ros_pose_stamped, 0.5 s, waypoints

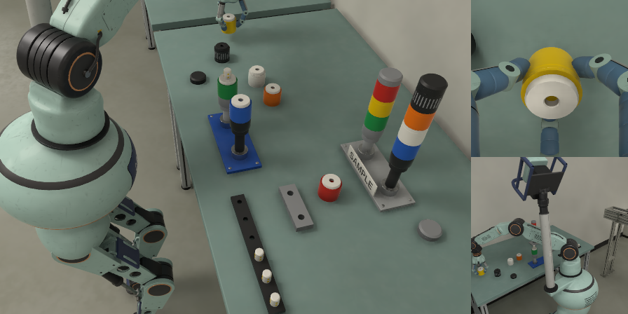R 435 489 64, 0 0 -100, 70 71 0, 41, tips 0 -28 146, 26 16 146, -24 14 146. Base. Camera 133 -787 804, 17 66 -73, 97 -24 1
pose: {position: {x: 0.4346, y: 0.4889, z: 0.0637}, orientation: {x: -0.380, y: -0.925, z: -0.001, w: 0.000}}
gripper: {position: 0.0414}
thumb: {thumb_x: 0.0000, thumb_y: -0.0276, thumb_z: 0.1457}
index: {index_x: 0.0260, index_y: 0.0156, index_z: 0.1459}
middle: {middle_x: -0.0242, middle_y: 0.0144, middle_z: 0.1455}
base: {forward: 0.0000, left: 0.0000, turn_left: 0.000}

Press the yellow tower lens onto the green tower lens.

pose: {position: {x: 0.4101, y: 0.3903, z: 0.1319}, orientation: {x: -0.380, y: -0.925, z: 0.001, w: 0.001}}
gripper: {position: 0.0267}
thumb: {thumb_x: 0.0000, thumb_y: 0.0050, thumb_z: 0.1282}
index: {index_x: -0.0130, index_y: -0.0074, index_z: 0.1185}
middle: {middle_x: 0.0132, middle_y: -0.0074, middle_z: 0.1192}
base: {forward: 0.0000, left: -0.0001, turn_left: 0.000}
